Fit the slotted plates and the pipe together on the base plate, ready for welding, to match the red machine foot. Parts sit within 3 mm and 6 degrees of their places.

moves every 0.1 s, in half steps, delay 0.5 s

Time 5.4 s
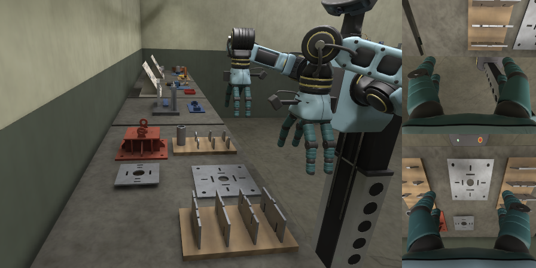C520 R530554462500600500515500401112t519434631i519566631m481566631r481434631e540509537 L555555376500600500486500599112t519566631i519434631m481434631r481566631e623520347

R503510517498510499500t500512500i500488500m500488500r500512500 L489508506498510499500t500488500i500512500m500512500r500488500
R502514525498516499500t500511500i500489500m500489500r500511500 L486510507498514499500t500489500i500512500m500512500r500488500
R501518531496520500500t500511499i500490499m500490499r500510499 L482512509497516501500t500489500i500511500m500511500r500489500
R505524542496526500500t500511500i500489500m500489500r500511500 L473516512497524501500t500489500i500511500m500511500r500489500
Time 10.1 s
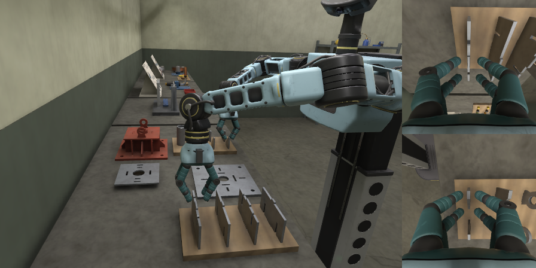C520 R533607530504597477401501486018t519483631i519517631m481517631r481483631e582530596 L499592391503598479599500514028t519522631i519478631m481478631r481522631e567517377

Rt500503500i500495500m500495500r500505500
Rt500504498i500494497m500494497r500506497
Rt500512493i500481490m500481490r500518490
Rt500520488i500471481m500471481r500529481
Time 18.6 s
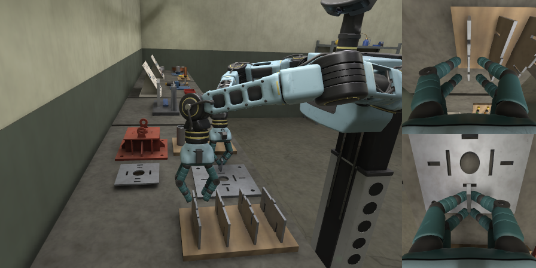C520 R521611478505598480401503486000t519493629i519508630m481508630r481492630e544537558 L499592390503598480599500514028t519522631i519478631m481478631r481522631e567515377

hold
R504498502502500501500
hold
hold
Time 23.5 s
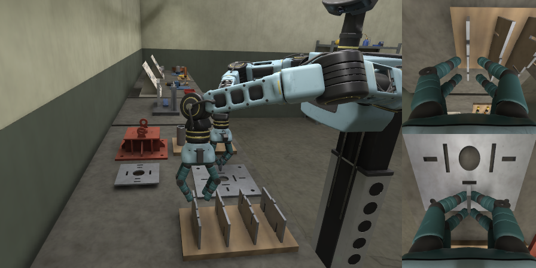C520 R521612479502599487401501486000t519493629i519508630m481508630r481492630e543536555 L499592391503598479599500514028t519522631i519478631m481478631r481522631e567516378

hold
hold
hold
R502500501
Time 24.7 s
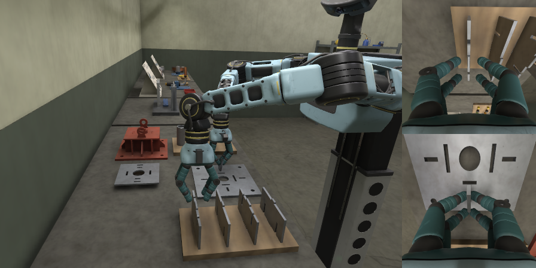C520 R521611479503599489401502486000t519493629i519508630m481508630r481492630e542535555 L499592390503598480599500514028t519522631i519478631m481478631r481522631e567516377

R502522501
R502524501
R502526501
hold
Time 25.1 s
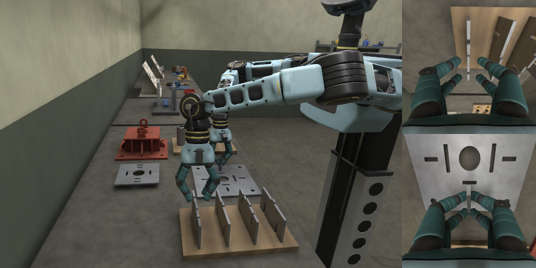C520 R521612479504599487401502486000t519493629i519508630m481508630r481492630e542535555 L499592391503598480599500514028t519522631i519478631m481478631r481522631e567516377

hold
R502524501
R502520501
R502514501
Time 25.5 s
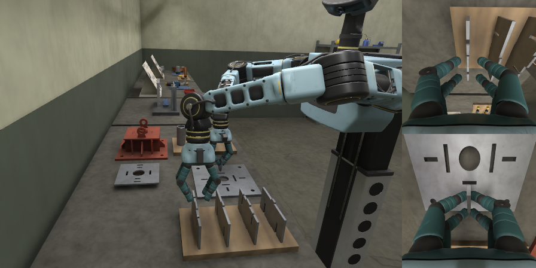C520 R521612479504599487401502486000t519493629i519508630m481508630r481492630e542535555 L499592391503598479599500514028t519522631i519478631m481478631r481522631e567516378

R502508501
R504504502
R504502502
hold
R502502501
hold
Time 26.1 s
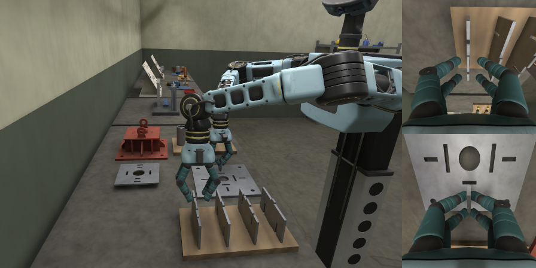C520 R521612479504599487401502486000t519493629i519508630m481508630r481492630e542536555 L499592391503598480599500514028t519522631i519478631m481478631r481522631e567516378

hold
R503502499
hold
R503504499502498501500
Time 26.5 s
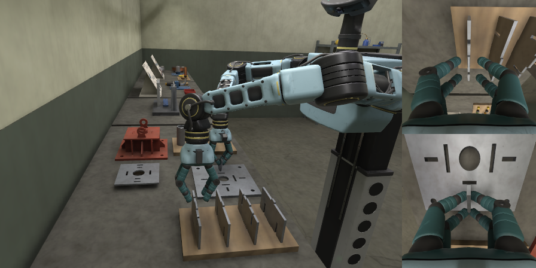C520 R521612479504599487401502486000t519493629i519508630m481508630r481492630e542535556 L499592390503598480599500514028t519522631i519478631m481478631r481522631e567516377

R503506499
R503510499
R503516499
R503520499
R503524499
R503526499
R503528499
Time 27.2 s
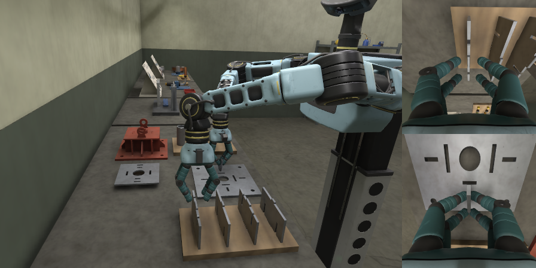C520 R521612479504599488401502485000t519493629i519508630m481508630r481492630e542535555 L499592391503598479599500514028t519522631i519478631m481478631r481522631e567516377

hold
hold
hold
hold
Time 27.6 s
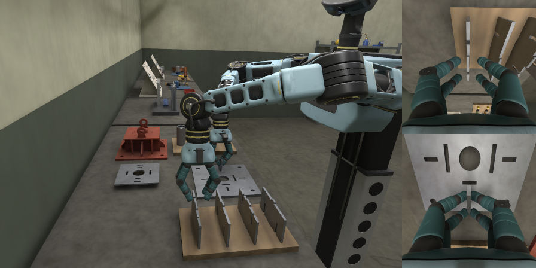C520 R521612479503599487401502485000t519493629i519508630m481508630r481492630e542536555 L499591391503598479599500514028t519522631i519478631m481478631r481522631e567516378

hold
R504516506
R504506506
R502502505501502498500
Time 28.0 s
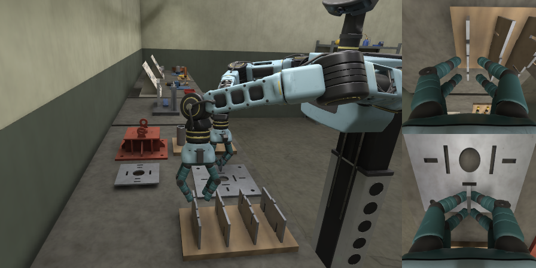C520 R521612478503599487401501485000t519493629i519508630m481508630r481492630e542536555 L499592391503598480599500514028t519522631i519478631m481478631r481522631e567516378

R502496505498502499500
R503494508492500498500
R503490508486500498500
R502490505479500497500
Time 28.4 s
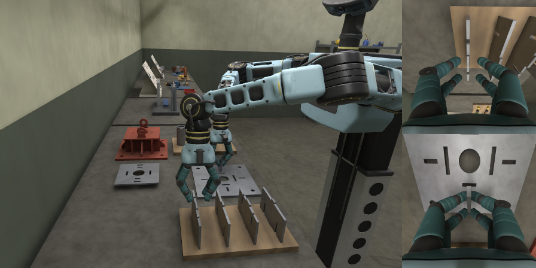C520 R521612478504599487401502485000t519493629i519508630m481508630r481492630e542536555 L499592390503598480599500514028t519522631i519478631m481478631r481522631e567516378

R502494505475502497500
R502498505475502497500
R502500505475502497500
R502500505481500498500
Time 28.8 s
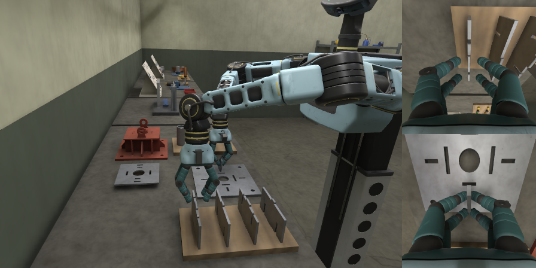C520 R521612478505599485401502486000t519493629i519508630m481508630r481492630e543536557 L499592390503598480599500514028t519522631i519478631m481478631r481522631e567516377

R503502503487500499500
hold
R502500501496500500500
R502500501498500499500
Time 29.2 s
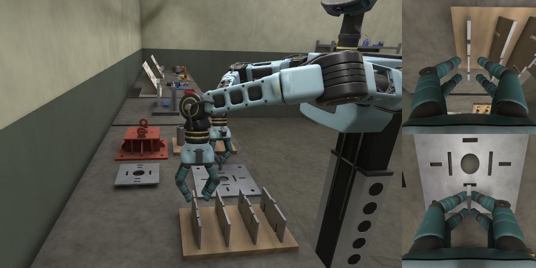C520 R521611479506596471401502486000t519493629i519508630m481508630r481492630e546538563 L499592391503598480599500514028t519522631i519478631m481478631r481522631e567516377

hold
hold
R503498499495500502500
R502496496490500502500
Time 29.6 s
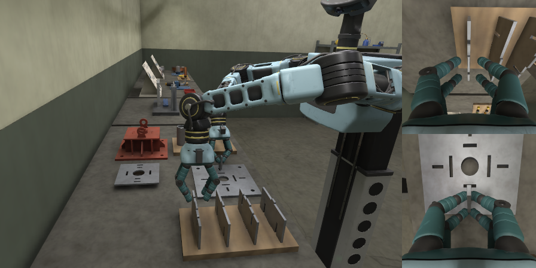C520 R521611479507592463401502486000t519493629i519508630m481508630r481492630e549539567 L499592391503598480599500514028t519522631i519478631m481478631r481522631e567516377

R502498496
R503502499
R502508501497500501500
R502510501e499502497
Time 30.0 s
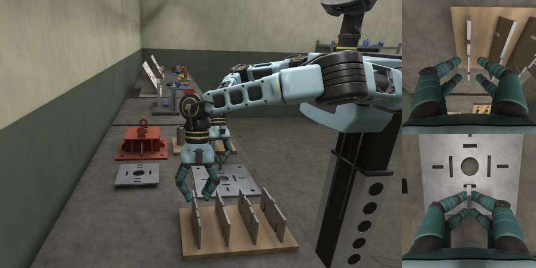C520 R521611479508592462401502486000t519493629i519508630m481508630r481492630e549540567 L499592391503598480599500514028t519522631i519478631m481478631r481522631e567516377

R502512501e496500494
R504512502
R503510499
R502508501
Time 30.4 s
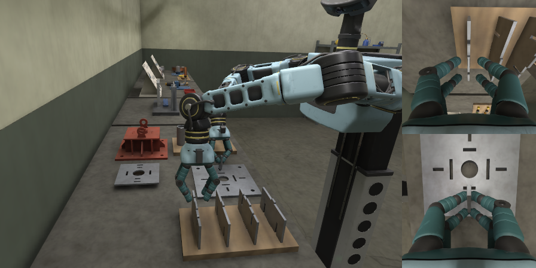C520 R521611479507590458401501486000t519493629i519508630m481508630r481492630e550540568 L499592391503598480599500514028t519522631i519478631m481478631r481522631e567516377

hold
hold
hold
hold
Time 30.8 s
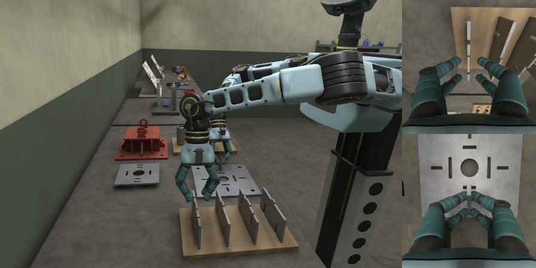C520 R521613479507590457401501486000t519493629i519508630m481508630r481492630e550541568 L499592391503598479599500514028t519522631i519478631m481478631r481522631e567516377

R503500499t500511496i500483492m500484492r500516492
Rt500500501i500501500m500501500r500501500
R502498501t500498500i500502500m500502500r500498500
R502496501t500496500i500504500m500504500r500496500
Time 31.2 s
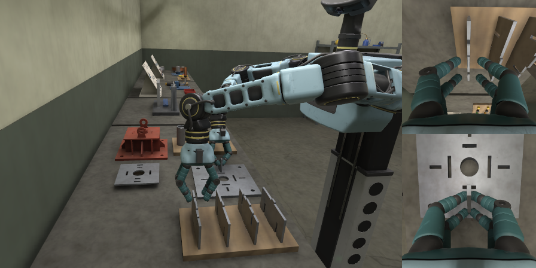C520 R521614479507590457401500486000t519493629i519508630m481508630r481492630e550541568 L499592391503598480599500514028t519522631i519478631m481478631r481522631e567516377

R503490503t500489500i500510500m500510500r500488500
R501480512502500501500t500487500i500511500m500512500r500487500
R499460530504500500500t500491500m500509500r500490500
R498440552506500501500t500496500i500504500r500496500
R493432583511500501500t500499501
R492436609514500502500
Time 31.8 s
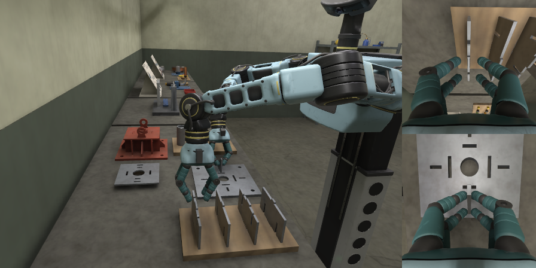C520 R521614479507590457401501486007t519489630i519512630m481512630r481489631e550541568 L499592391503598480599500514028t519522631i519478631m481478631r481522631e567516377

R490456632519500502500m500500501
R489476643519500502500e557474557
R489492643520498500500e556480550
R490496632519498502500e551482541
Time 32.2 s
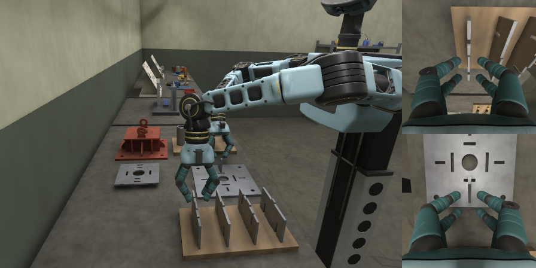C520 R520606485506591460401500486027t519478630i519522631m481522630r481478631e552538572 L499592390503598480599500514028t519522631i519478631m481478631r481522631e567516377

R491498604515500500500
R495498573511500501500
R498500539507500499500
hold
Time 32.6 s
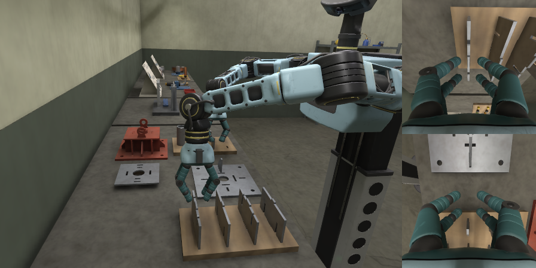C520 R518599509504595469401500486027t519478631i519522631m481522631r481478631e561532583 L499592391503598480599500514028t519522631i519478631m481478631r481522631e567516377

hold
hold
hold
R504522500t500505500i500496500m500494499r500504500
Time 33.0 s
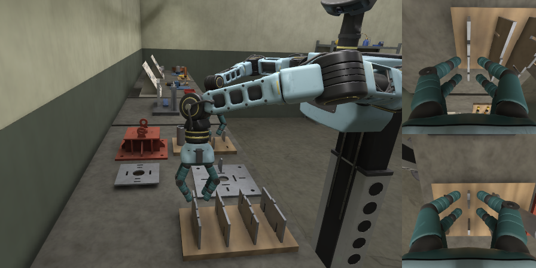C520 R516599526504597476401500485027t519478631i519522631m481522631r481478631e569530590 L499592391503598479599500514028t519522631i519478631m481478631r481522631e567515377

R504544500501502503500
R503562499t500505500m500495500r500504500
R503562499t500505500i500496500m500496500r500504500
R502550501t500505500i500496500m500496500r500504500
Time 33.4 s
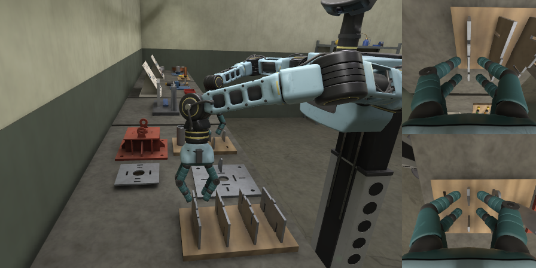C520 R516599527504597478401501486027t519478631i519522631m481522631r481478631e570530590 L499592391503598479599500514028t519522631i519478631m481478631r481522631e567516377

R503534499t500505500m500495500r500504500
R503518499t500505500i500496500m500496500r500504500
Rt500505500i500496500m500496500r500504500
Rt500505500m500496500r500504500
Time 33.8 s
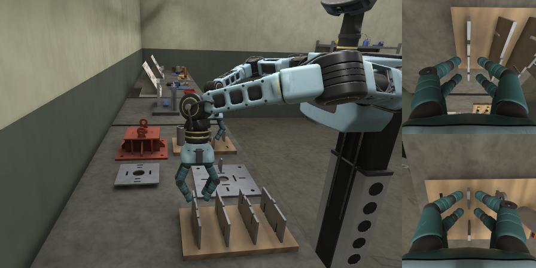C520 R516607527503597478401500486019t519483631i519518631m481517631r481482631e569531589 L499592391503598479599500514028t519522631i519478631m481478631r481522631e567515377

Rt500505500i500496500m500496500r500504500
Rt499500500i500496500m500495500r500504500
Rt500499500i500501500m500501500r500502500
Rt500509496i500488495m500488495r500512495
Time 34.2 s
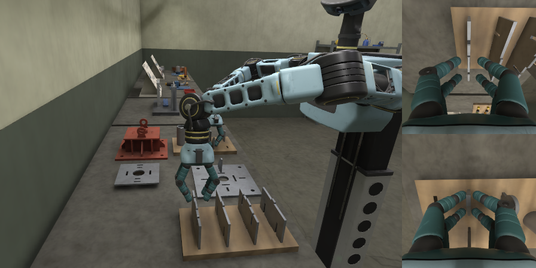C520 R516613527503597478401500486008t519489631i519514631m481512631r481487631e568534588 L499592391503598479599500514028t519522631i519478631m481478631r481522631e567515377

R502498501t500519490i500477487m500476486r500524486
R502492501t500524486i500468480m500468478r500531479
R501482498t500522487i500469480
R503462495500496500500
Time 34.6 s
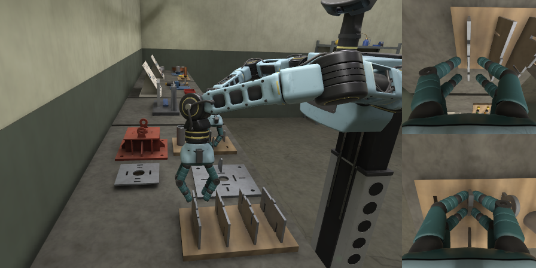C520 R516613527503597478401500486004t518491632i519511631m481509632r481490631e568534588 L499592391503598479599500514028t519522631i519478631m481478631r481522631e567515377

R503444488501490503500
R506434474504474506500t500521488
R508432455506456511500
R511444434508436512500e460486473
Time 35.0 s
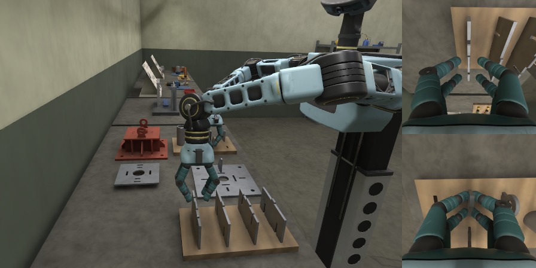C520 R516613528503597478401500486000t518494630i519510630m481508631r481492630e568534589 L499592391503598479599500514028t519522631i519478631m481478631r481522631e567516377

R510456421510422516500e446484460
R511468415510412516500
R513476411511410514500
R513484411512408512500
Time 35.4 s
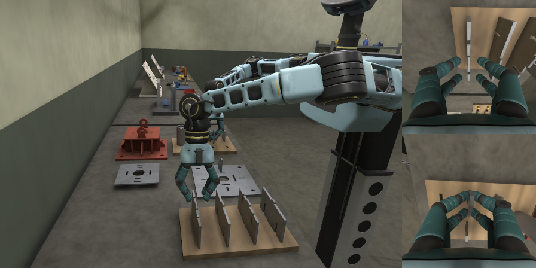C520 R516603525502598479403497477000t519494630i519510630m481508630r481492630e569532589 L499592391503598479599500514028t519522631i519478631m481478631r481522631e567515377

R513490411510408511500
R513496411511408510500e440492419
R513498411510410507500
R513498411511410505500
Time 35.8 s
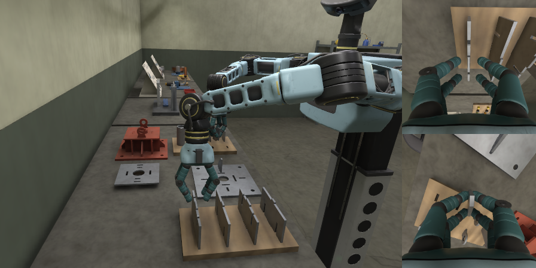C520 R518596511502599486426492434000t519494630i519510630m481508630r481492630e560529583 L499592391503598479599500514028t519522631i519478631m481478631r481522631e567516377

R513496411511408505500
R512498413512408503500
R512498413513408501500
R512498413512408499500e475492393
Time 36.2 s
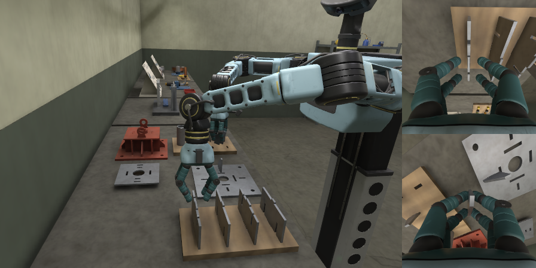C520 R519594495501600494474495403000t519494630i519510630m481508630r481492630e549529570 L499592391503598479599500514028t519522631i519478631m481478631r481522631e567516377

R513500411512408497500
R512510413511408494500
R514522414512408492500
R514542414513410491500
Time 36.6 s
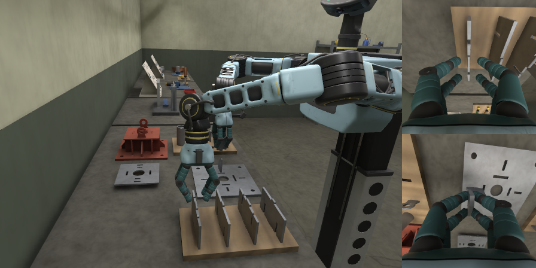C520 R521594480500600503531503405000t519494630i519510630m481508630r481492630e541528554 L499592391503598479599500514028t519522631i519478631m481478631r481522631e567516377

R514556414513410491500
R511564419511414490500
R510564427510422489500
R507552446508440493500
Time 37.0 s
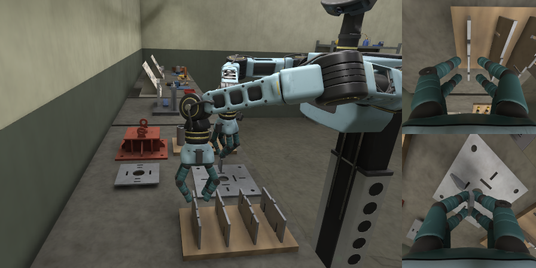C520 R523595464499599511578507438000t519494630i519510630m481508630r481492630e538527535 L499592390503598480599500514028t519522631i519478631m481478631r481522631e567515377

R508536464504460495500
R506518483501478498500
hold
R499502502t500520488i500469479
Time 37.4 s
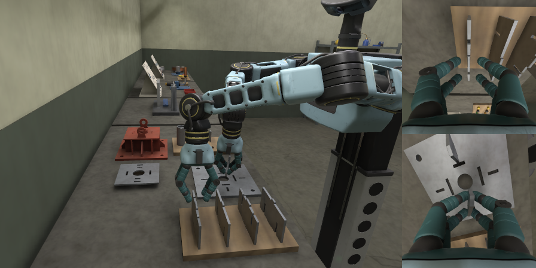C520 R525605448499598519599503488000t519494630i519510630m481508630r481492630e540533514 L499592390503598480599500514028t519522631i519478631m481478631r481522631e567515377

R501500503
hold
R501498503500500500500
R499500502502494496500
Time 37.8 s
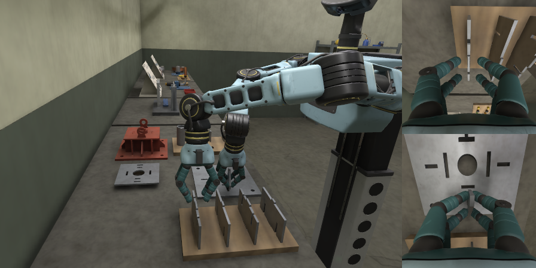C520 R526612442498598522599499512000t519494630i519510630m481508630r481492630e546538502 L499592390503598480599500514028t519522631i519478631m481478631r481522631e567515377

R498500504504490491500
R499502502503490493500
R499504502
R501506503
R503508503
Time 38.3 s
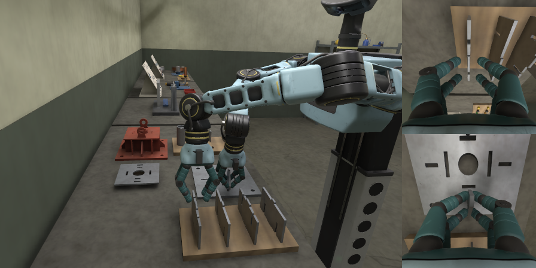C520 R525612442498598522599500513000t519494630i519510630m481508630r481492630e546538502 L499592390503598480599500514028t519522631i519478631m481478631r481522631e567515377

R503510503
R501512503
R501510503
R501506503
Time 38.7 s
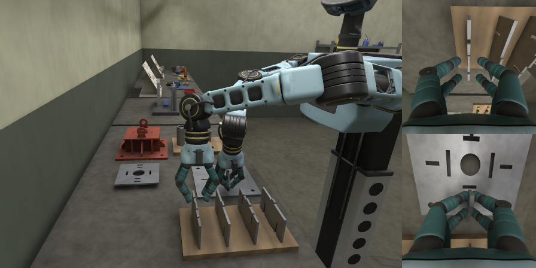C520 R525613441500597524598495518000t519494630i519510630m481508630r481492630e547539500 L499592390503598480599500514028t519522631i519478631m481478631r481522631e567515377

hold
hold
R501500503500500500500t500515492i500475486m500475485r500523487
R501498503t500505498i500491496m500491496r500508496e502494496
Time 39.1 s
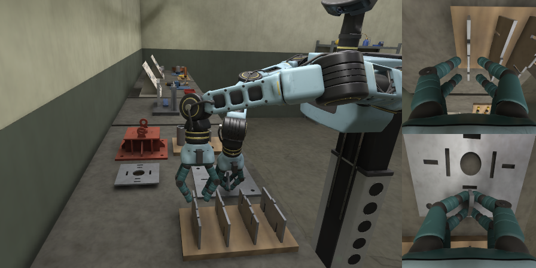C520 R525615441500597523598495518000t519494630i519510630m481508630r481492630e547540499 L499592390503598480599500514028t519522631i519478631m481478631r481522631e567515377

Rt500499500i500501500m500501500r500499500
R501496503t500497500i500503500m500503500r500497500
R503490503t500495500i500505500m500505500r500495500
R502480505t500485500i500513500m500513500r500486500
R501458512499508502500i500511500r500489500
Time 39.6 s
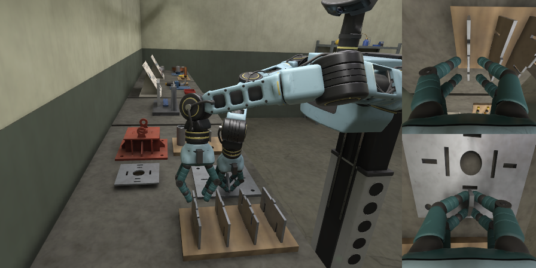C520 R525615441500597523598495518000t519494630i519510630m481508630r481492630e548541499 L499592390503598480599500514028t519522631i519478631m481478631r481522631e567516377

R500438524498518504500t500491500i500506500m500508500
R497424549497538507500r500497500
R494418570493556510500e461448590
R493420591491572514500
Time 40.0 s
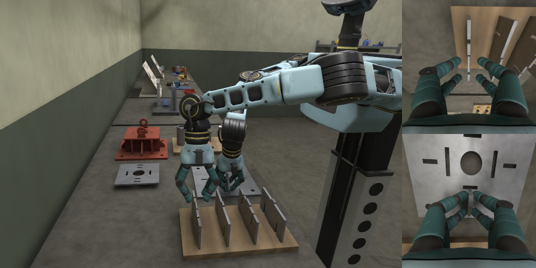C520 R525615441500597524598495518006t519491631i519513631m481511631r481489630e547540499 L499592390503598480599500514028t519522631i519478631m481478631r481522631e567516377

R491426604491582514500
R491440610491590514500
R490456612492592512500
R490474612493592510500
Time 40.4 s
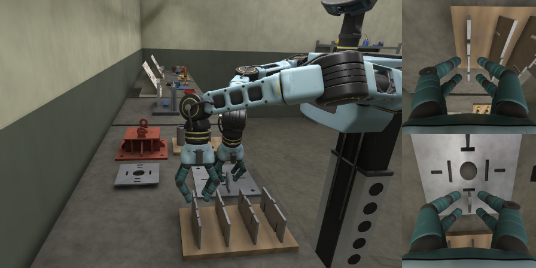C520 R525606445500598522600498508029t519478631i519523631m481522631r481478630e543535506 L499592390503598480599500514028t519522631i519478631m481478631r481522631e567515377

R490486612494592508500e516490618
R490494612492592507500e524492610
R490498612492592507500
R491500610491592505500
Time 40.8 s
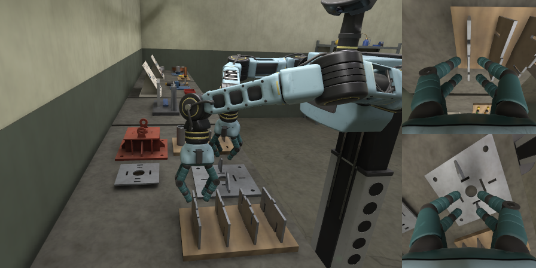C520 R523592462500599516592506461028t519478631i519522631m481522631r481478630e538526528 L499592390503598480599500514028t519522631i519478631m481478631r481522631e567515377

R491500610492592503500
R492500613492594503500
R490500612493592501500
R491500610493592501500e565500583
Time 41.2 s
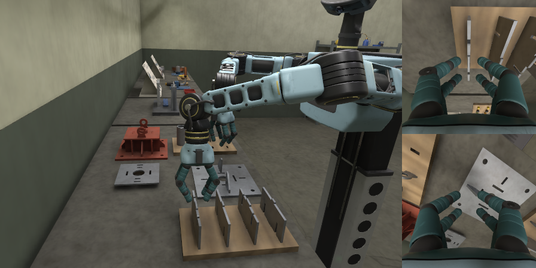C520 R520589481500600510556508417028t519478631i519522631m481522631r481478630e540524549 L499592390503598480599500514028t519522631i519478631m481478631r481522631e567515377

R490502608492592498500
R490506608492592498500
R492514609493590497500
R492524609494590495500
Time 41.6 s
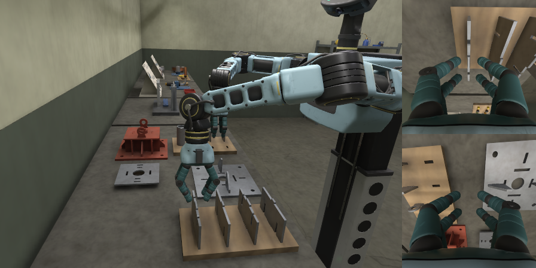C520 R518589501501600503502503400028t519478631i519522631m481522631r481478630e548525569 L499592391503598480599500514028t519522631i519478631m481478631r481522631e567516377

R491532606492590494500
R490536601493586492500
R492534593494576493500
R495528573496560494500
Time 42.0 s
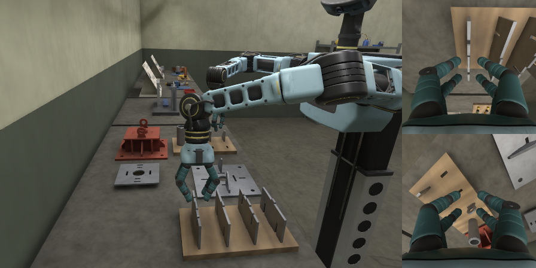C520 R516590520501600497447498415028t519478631i519522631m481522631r481478630e561526583 L499592391503598480599500514028t519522631i519478631m481478631r481522631e567515377

R498520547497540497500
R500508524500522500500
R500502509
hold
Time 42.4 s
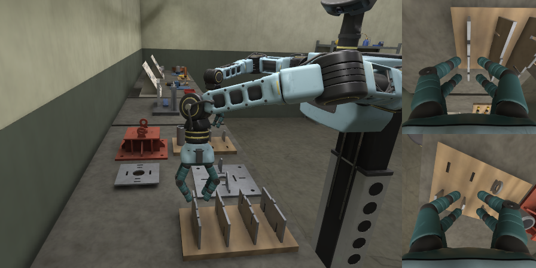C520 R514595539502600491410497457028t519478631i519522631m481522631r481478630e572528592 L499592391503598479599500514028t519522631i519478631m481478631r481522631e567516377

R503498499500500500500
hold
hold
hold
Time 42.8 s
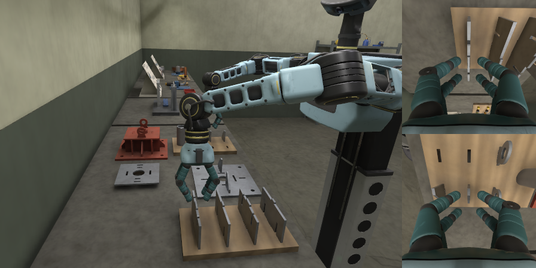C520 R513599550502599488401500485028t519478631i519522631m481522631r481478630e577529594 L499592391503598479599500514028t519522631i519478631m481478631r481522631e567516377

hold
R502498496
hold
R502498496
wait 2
R503522497t500504500i500496500m500495500r500504500
